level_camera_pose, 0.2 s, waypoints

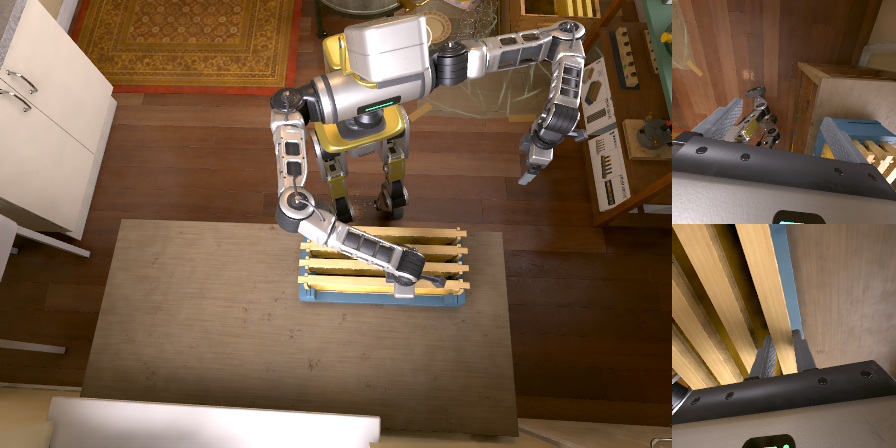R 125 1130 216, 0 100 0, -4 0 -100, 24. L 478 1043 536, 0 100 0, -22 0 -98, 110. Base. Camera 1293, -4 94 33, 100 5 0
R531782304500600500496500400024 L619761384500600500478500402110 B500500500

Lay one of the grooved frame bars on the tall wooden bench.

R531782304500600500496500400000
